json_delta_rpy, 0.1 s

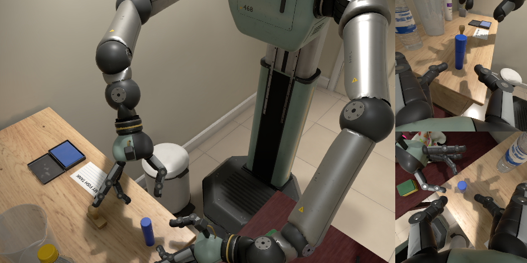R 718 102 147, 30 49 -82, 85 -53 0, 53, tips 0 -36 145, 23 100 132, 0 34 147, -23 100 132. L 718 187 59, 35 -88 -31, -93 -37 0, 52, tips 0 36 145, 23 -102 130, 0 -34 146, -23 -102 130. Camera 945 504 760, -53 -51 -68, -69 72 -1

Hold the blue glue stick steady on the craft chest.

{"right": {"index": {"index_x": 0.0, "index_y": 0.7, "index_z": -1.1}, "ring": {"ring_x": 0.0, "ring_y": 0.7, "ring_z": -1.1}}, "left": {"position": {"x": 0.6, "y": -0.9, "z": 0.3}, "grip": 0.40, "thumb": {"thumb_x": 0.0, "thumb_y": -1.5, "thumb_z": -0.1}, "middle": {"middle_x": 0.0, "middle_y": 1.4, "middle_z": 0.0}}}
